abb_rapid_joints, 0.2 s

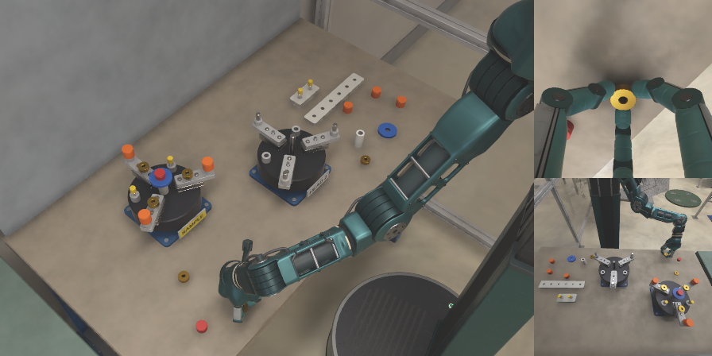R joints -55 31 58 -38 -74 -109, 416 374 21, 0 0 -100, -99 17 0, 23, tips 0 -19 152, 17 10 152, -18 10 152. Torso joints 750. Camera 120 824 1221, 28 -53 -80, -88 -48 1
MoveAbsJ [-55.5,31.4,57.5,-37.6,-73.6,-108.7], vmax, fine, tool0;
g_MoveTo 22.7;
Set_thumb [0.0,-18.7,152.5];
Set_index [16.7,9.7,152.0];
Set_middle [-18.1,10.4,152.3];
Set_torso [750.4];

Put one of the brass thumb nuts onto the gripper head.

MoveAbsJ [-55.5,31.6,56.4,-37.8,-72.8,-108.0], vmax, fine, tool0;
g_MoveTo 7.8;
Set_thumb [0.0,-8.9,148.5];
Set_index [6.7,4.2,146.9];
Set_middle [-5.3,3.1,146.1];
Set_torso [775.8];
